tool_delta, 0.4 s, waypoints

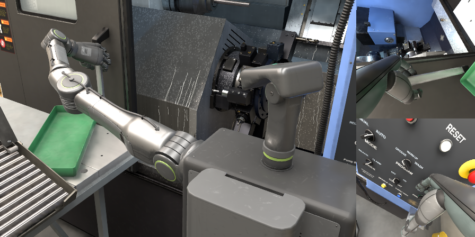R 673 464 760, 0 100 0, 55 0 84, 114, tips 18 -13 147, 25 124 148, 5 125 149, -15 125 145, -33 123 122. L -338 575 1609, 2 63 77, -100 -2 4, 27, tips 18 -34 148, 25 -82 149, 5 -77 149, -15 -77 145, -33 -79 130. Camera 1754, 0 45 89, 100 0 0

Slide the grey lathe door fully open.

R499500500 L501507500497507494497t500500500i500505499m500500500r500500500l497502500
